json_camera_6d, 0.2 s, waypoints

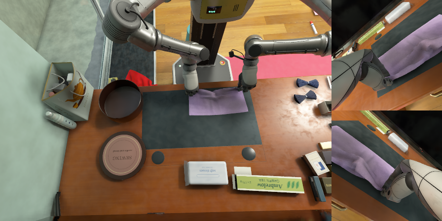R 140 -94 923, 7 37 93, 6 93 -37, 0, tips 16 38 134, 19 52 135, 7 48 67, -12 47 60. L 390 -113 911, 7 36 93, -6 -93 36, 0, tips 17 -39 135, 18 -53 135, 7 -48 68, -12 -47 60. Camera 856, -7 -36 -93
{"right": {"position": [0.140, -0.094, 0.923], "rotation": [0.996, -0.080, -0.041, 0.059, 0.927, -0.370], "gripper": 0.000, "thumb": [0.016, 0.038, 0.134], "index": [0.019, 0.052, 0.135], "middle": [0.007, 0.048, 0.067], "ring": [-0.012, 0.047, 0.060]}, "left": {"position": [0.390, -0.113, 0.911], "rotation": [-0.996, 0.083, 0.043, -0.062, -0.930, 0.363], "gripper": 0.000, "thumb": [0.017, -0.039, 0.135], "index": [0.018, -0.053, 0.135], "middle": [0.007, -0.048, 0.068], "ring": [-0.012, -0.047, 0.060]}}

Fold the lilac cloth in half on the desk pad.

{"right": {"position": [0.138, -0.096, 0.924], "rotation": [0.996, -0.080, -0.041, 0.059, 0.927, -0.370], "gripper": 0.000, "thumb": [0.021, 0.080, 0.113], "index": [0.027, 0.014, 0.110], "middle": [0.007, 0.048, 0.068], "ring": [-0.011, 0.046, 0.061]}, "left": {"position": [0.392, -0.116, 0.913], "rotation": [-0.996, 0.083, 0.043, -0.062, -0.930, 0.363], "gripper": 0.000, "thumb": [0.023, -0.082, 0.113], "index": [0.027, -0.015, 0.110], "middle": [0.007, -0.048, 0.068], "ring": [-0.011, -0.046, 0.061]}}
